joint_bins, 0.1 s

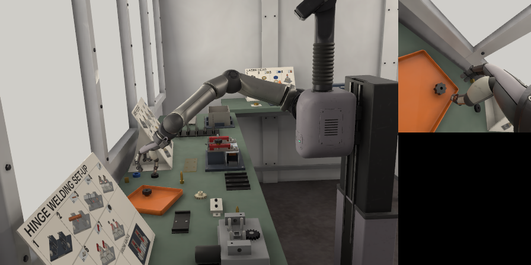R joints 114 12 45 73 -98 -50 86, 655 -46 951, 6 0 -100, 96 -28 5, 42, tips 12 12 104, 20 67 105, 5 67 105, -9 34 55. Torso joints 771. Base. Camera 427 1193 1403, 3 -97 -25, -100 -1 -5

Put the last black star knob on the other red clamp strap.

124 127 128 124 130 130 124 134 128 128 128 128 128 128 128 128 128 128 128 128 128 128 128 128
